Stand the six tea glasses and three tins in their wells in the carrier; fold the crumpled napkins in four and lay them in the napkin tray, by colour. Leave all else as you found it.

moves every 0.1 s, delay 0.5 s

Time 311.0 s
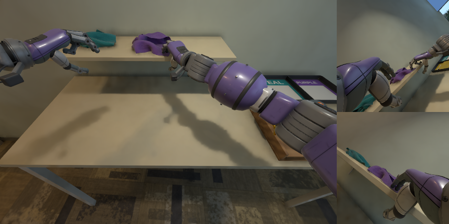C546 R497566395470569566471428563061t515509624i523586625m506586625r490540567e571555294 L437546355539573555458568440055t515488624i524419626m507418625r490460566e375531248 E500546

R500502491i501497500
R500502493m499497500
R499502496m499496500
hold
hold
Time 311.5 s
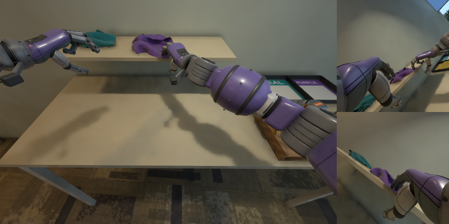C546 R497566389470569566471428563061t515509624i523585625m507585625r490540566e575558292 L437546355539573555458568440055t515488624i524419626m507418625r490460566e375531248 E500546

R500502500
Ri499497501
R500502499
R500503497
R500503496
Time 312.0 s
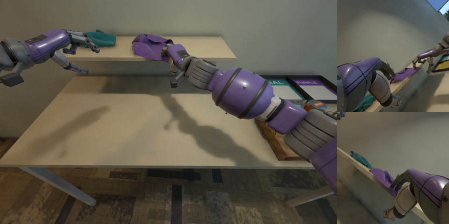C546 R497566387470569566471428563060t515509624i524584625m506585625r490540566e575558291 L437546355539573555458568440055t515488624i524419626m507418625r490460566e375531248 E500546

R500503495t500501500i500500499
R500502496501500500500t500502500i500502499m500498500
R500500498503500501500t500501500i500500499m500499500
R500498500506500503500t500502500i500498500m500498500
R499496501509499505500t500509499i500494500m500495499r500500499
R499495503511500505500t500504500i500496500m500495500r500500501
R498497505512500505500t500509499i500495500m500495499r500500499
